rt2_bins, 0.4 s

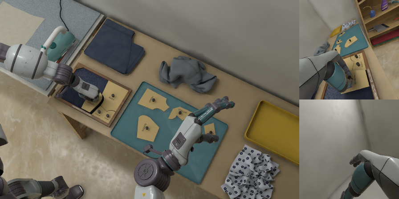R 720 -220 1576, 94 -15 -30, 34 39 85, 119, tips 21 -14 152, 30 130 154, 6 130 154. L 464 336 855, -1 1 -100, -75 66 2, 2, tips 21 -42 153, 24 -73 155, 9 -55 79. Camera 395 -351 2489, 19 30 -93, 86 -52 1

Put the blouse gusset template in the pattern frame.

0 128 128 128 128 128 128 0 128 128 128 128 128 128 128 128 128 129 129 123 126 127 126 255 128 128 128 128 128 128 128 128 128
